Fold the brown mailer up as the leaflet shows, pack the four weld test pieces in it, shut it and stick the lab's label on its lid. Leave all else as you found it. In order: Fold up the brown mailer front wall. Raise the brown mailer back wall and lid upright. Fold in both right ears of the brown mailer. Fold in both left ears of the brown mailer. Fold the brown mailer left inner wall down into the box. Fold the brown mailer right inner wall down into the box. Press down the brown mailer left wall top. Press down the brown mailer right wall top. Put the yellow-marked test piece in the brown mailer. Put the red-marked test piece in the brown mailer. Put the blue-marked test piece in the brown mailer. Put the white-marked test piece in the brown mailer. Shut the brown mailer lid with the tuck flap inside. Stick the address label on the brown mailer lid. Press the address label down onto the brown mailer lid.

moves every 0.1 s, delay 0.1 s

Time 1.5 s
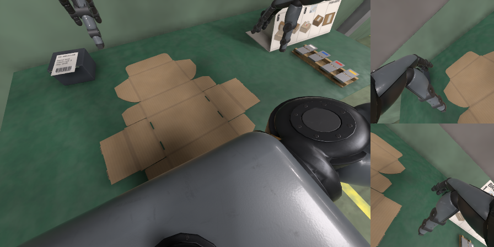C563 R569558355500600500458500591096t517487622i529606624m506607625r482607621e611517253 L447541332500600500543500410096t517513622i529394623m506393625r482393621e390522257 E474563

hold
R500498500 L500498500
R500493500e500494500 L500493500e500494500
R500487500e500486500 L500487500e500487500
R500481499e500481500 L500481499e500481500
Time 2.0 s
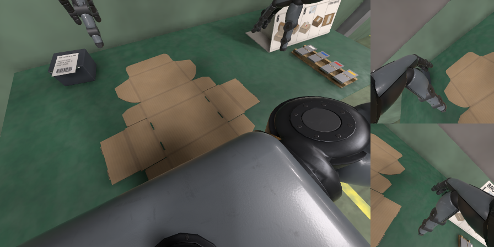C563 R569557356500600500458500591096t517487622i529606624m506607625r482607621e611517253 L447540332500600500543500410096t517513622i529394623m506393625r482393621e390521257 E474563

R500477499e500479500 L500477499e500478500
R500474500e500478500 L500474500e501476500
R500476500e500478500 L500476500e501478500
R500479500e500479500 L500479500e500479500
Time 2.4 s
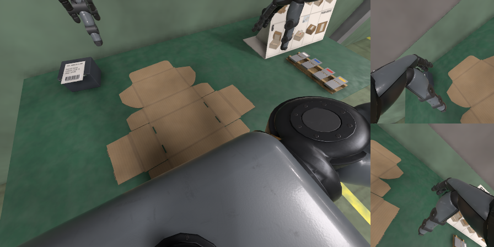C563 R569556355500600500458500591096t517487622i529606624m506607625r482607621e611517253 L447539332500600500543500410096t517513622i529394623m506393625r482393621e391521258 E474563

R500480500e500479500 L500480500e500479500
R500479500e500479500 L500479500e500479500
R500479500e500479500 L500479500e500480500
R500479500e500479500 L500479500e500480500
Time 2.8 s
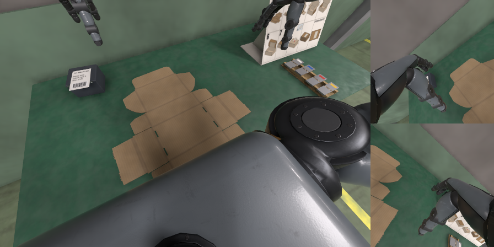C563 R569556355500600500458500591096t517487622i529606624m506607625r482607621e611517253 L447539332500600500543500410096t517513622i529394623m506393625r482393621e391521258 E474563

R500480500e500480500 L500480500e500480500
R500481500e500480500 L500481500e500480500
R500480500e500480500 L500481499e500480500
R500479500e500480500 L500479499e500480500
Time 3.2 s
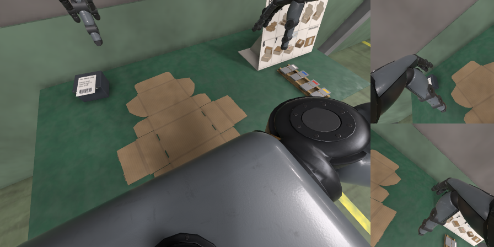C563 R569556356500600500458500591096t517487622i529606624m506607625r482607621e611517253 L447539332500600500543500410096t517513622i529394623m506393625r482393621e391521258 E474563

R500480499e500480500 L500480500e500480500
R500482499e500480500 L500482500e499480500
R500486500e500480500 L500486500e498482499
R500491500 L500491500
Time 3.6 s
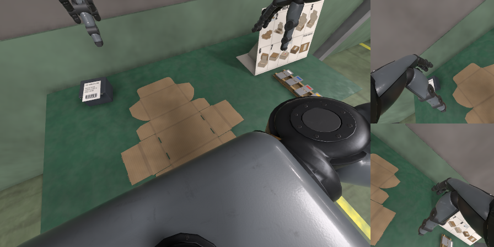C563 R569557355500600500458500591096t517487622i529606624m506607625r482607621e611517253 L447540332500600500543500410096t517513622i529394623m506393625r482393621e390521258 E474563

hold
hold
hold
hold
hold
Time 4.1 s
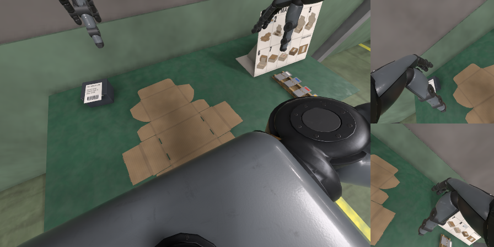C563 R569557355500600500458500591096t517487622i529606623m506607625r482607621e611517253 L447540332500600500543500410096t517513622i529394623m506393625r482393621e391521257 E474563

B500500505
B500500514
B500500528
R498499501 L498500499 B500500541
R497499501 L497500499 B500500551
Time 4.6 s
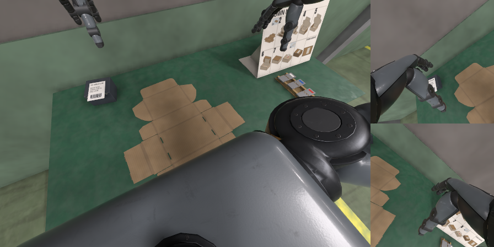C563 R569557355500600500458500591096t517487622i529606624m506607625r482607621e610517255 L447540332500600500543500410096t517513622i529394623m506393625r482393621e389521255 E474563

R497499500 B500500559
B500500566
L499499499 B500500573
B500500577
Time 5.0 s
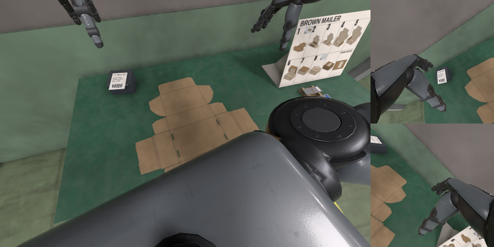C563 R568557356500600500458500591096t517487622i529606623m506607625r482607621e610517256 L446540332500600500543500410096t517513622i529394623m506393625r482393621e389521254 E474563

R499500500 B500500578
B500500578
B500500576
B500500572
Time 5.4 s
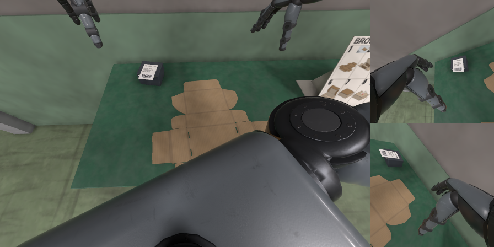C563 R568557356500600500458500591096t517487622i529606623m506607625r482607621e610517256 L446540332500600500543500410096t517513622i529394623m506393625r482393621e389521254 E474563

B500500565
B500500556
L501500500 B500500547
R501500499 B500500536
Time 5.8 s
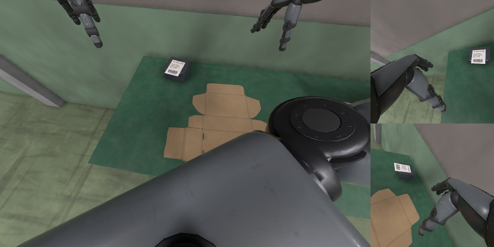C563 R568557356500600500458500591096t517487622i529606623m506607625r482607621e611517255 L446540332500600500543500410096t517513622i529394623m506393625r482393621e390521255 E474563

R502500499 B500500525
L502499500 B500500512
R502499499 B496500503
L502500501 B486500499
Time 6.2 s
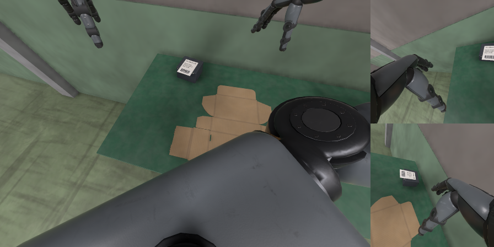C563 R569557356500600500458500591096t517487622i529606623m506607625r482607621e612517252 L447540332500600500543500410096t517513622i529394623m506393625r482393621e391521257 E474563

B473500499
B461500499
B451500500
B443500500
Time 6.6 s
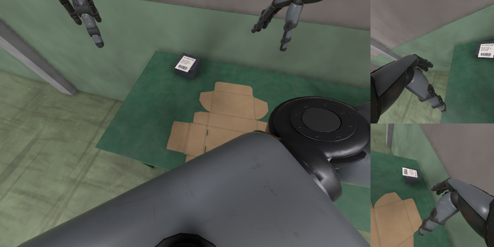C563 R569557355500600499458501591096t517487622i529606623m506607625r482607621e613517249 L447540332500600500543500410096t517513622i529394623m506393625r482393621e392521254 E474563

B438500500
B437500500
B439500500
B444500500
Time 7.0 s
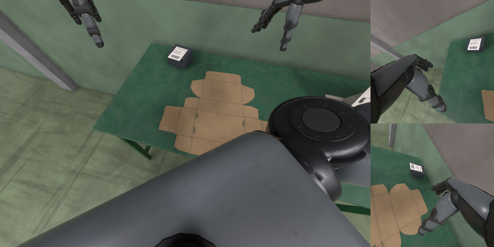C563 R569557355500600500458500591096t517487622i529606623m506607625r482607621e612517250 L447540332500600500543500410096t517513622i529394623m506393625r482393621e392521255 E474563

L499500500 B452500500
B463500500
B475500500
R498502504 B488500500
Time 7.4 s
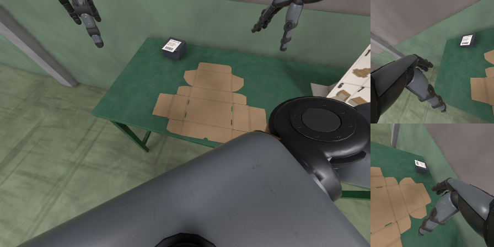C563 R569557356500600500458500591096t517487622i529606623m506607625r482607621e611517253 L447540332500600501543501410096t517513622i529394623m506393625r482393621e390521258 E474563

B497500495
L498502504 B501500485
B501500470
R503500499 B500500457
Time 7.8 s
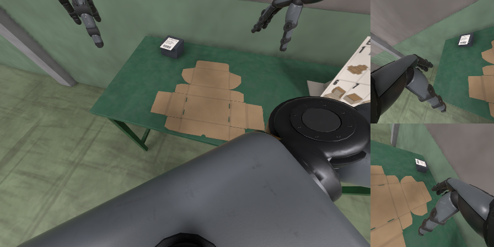C563 R569557355500600500458500591096t517487622i529606623m506607625r482607621e612517251 L447540332500600500543500410096t517513622i529394623m506393625r482393621e392521259 E474563

L504498498 B500500446
R503499498 B500500437
L501500501 B500500431
B500500427
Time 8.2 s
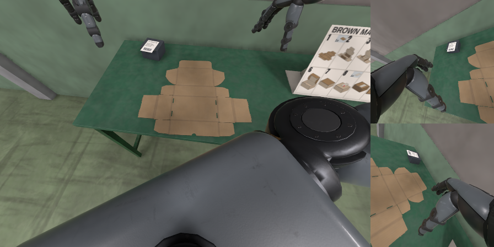C563 R569557355500600500458500591096t517487622i529606623m506607625r482607621e612517250 L447540332500600500543500410096t517513622i529394623m506393625r482393621e391521261 E474563

R500500500e502503501 L500500500 B500500424
B500500423
B500500426
B500500430
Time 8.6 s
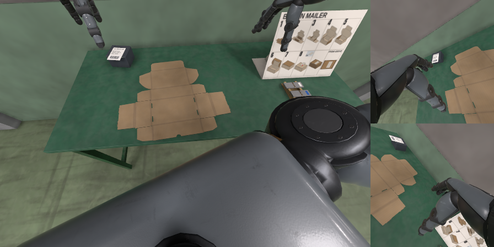C563 R569558355500600500458500591096t517487622i529606623m506607625r482607621e612518250 L447540333500600500543500410096t517513622i529394623m506393625r482393621e392521261 E474563

B500500438
B500500447
B500500458
L499500499 B500500470
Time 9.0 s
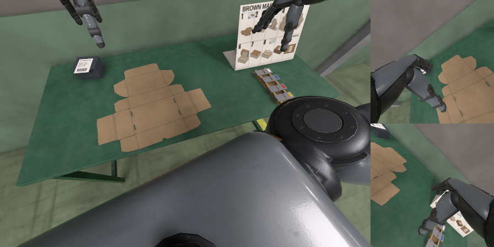C563 R569558355500600500458500591096t517487622i529606623m506607625r482607621e612518251 L447540333500600500543500410096t517513622i529394623m506393625r482393621e391521259 E474563

R498500500 B500500483
Re498495500 L497500499
hold
R498499500
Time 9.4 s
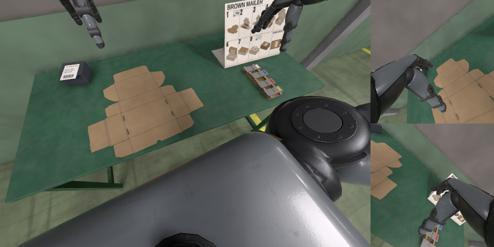C563 R569558355500600500458500591096t517487622i529606623m506607625r482607621e611517253 L447540332500600500543500410096t517513622i529394623m506393625r482393621e390521257 E474563

L500500500
hold
hold
hold
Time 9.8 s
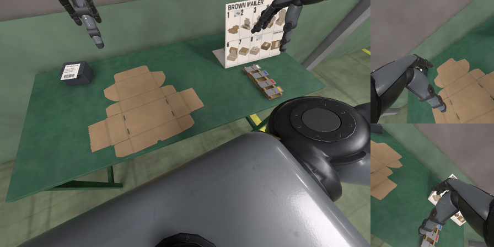C563 R569558355500600500458500591096t517487622i529606623m506607625r482607621e611517253 L447541332500600500543500410096t517513622i529394623m506393625r482393621e390521257 E474563

hold
E506497
E526486
E556469
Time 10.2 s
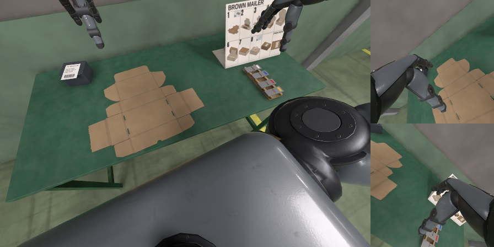C563 R570558354500600500459500591096t517487622i529606623m506607625r482607621e612517251 L448541333500600500541500409096t517513622i529394623m506393625r482393621e391522259 E475562

E581455
E589451
E574460
hold
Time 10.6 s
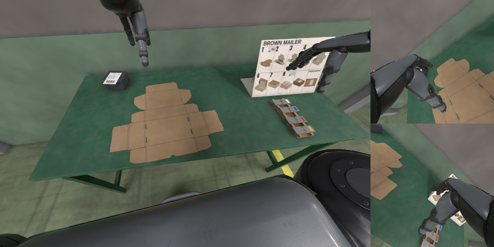C553 R606561323500600500490500599096t517487622i529606623m506607625r482607621e612520213 L483544342500600500511500401096t517513622i529394623m506393625r482393621e405525290 E494552

hold
hold
hold
hold
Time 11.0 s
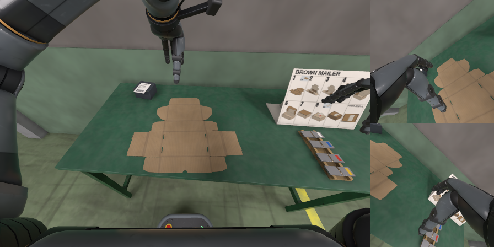C549 R615562311500600500501500600096t517487622i529606623m506607625r482607621e609522200 L495545342500600500500500400096t517513622i529394623m506393625r482393621e412526299 E500549

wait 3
Rm500487500r500495501
Rm500461491r502473499
Ri500499500m500443469r505441478
Rm500452455r504440453
